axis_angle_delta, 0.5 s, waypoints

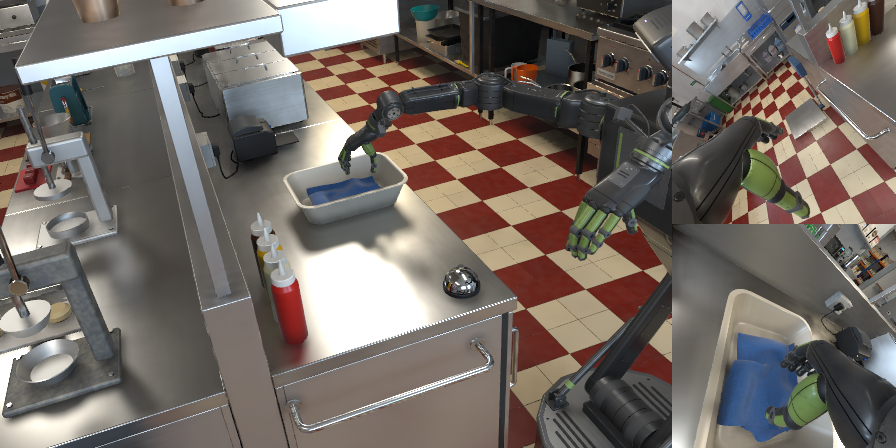R 566 -596 1019, -4 -7 -100, 88 -47 0, 62, tips 15 10 125, 21 85 126, 4 89 126, -13 87 121, -27 87 109. L 422 269 1231, 0 0 -100, -100 0 0, 96, tips 15 12 123, 21 -106 124, 4 -106 125, -13 -107 122, -28 -104 102. Camera 1050 969 1836, -20 -83 -52, -94 31 -12

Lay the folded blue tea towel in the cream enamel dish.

right position: -2.5 -1.9 -1.2; rotation: -0.27 0.10 -0.96 21.0; gripper: 3.6; thumb: 0.0 1.1 0.0; index: 0.0 -1.4 0.0; middle: 0.0 -1.5 0.0; ring: 0.0 -1.5 0.0; little: 0.0 -1.3 0.0
left position: 0.0 0.0 0.0; rotation: -0.91 -0.42 0.03 0.1
